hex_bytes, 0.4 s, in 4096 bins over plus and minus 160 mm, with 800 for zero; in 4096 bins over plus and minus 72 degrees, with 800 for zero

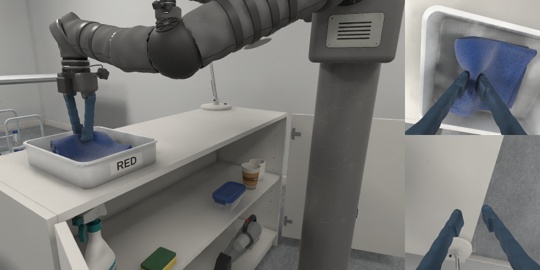R -137 -41 1200, 0 100 0, -98 0 20, 34. L -309 191 696, -1 100 0, 85 1 -53, 11. Camera 1035, 0 26 97, 100 0 0

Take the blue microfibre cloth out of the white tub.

800800800800800800B968E18BD354806807745F33
